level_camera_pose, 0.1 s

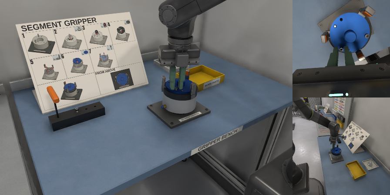R 97 338 649, 0 100 0, 99 0 12, 15. Base. Camera 459, 1 51 86, 100 -1 0
R524585412500600500599500512015 B500500500

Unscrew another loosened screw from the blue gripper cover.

R524585412500600500594500466015
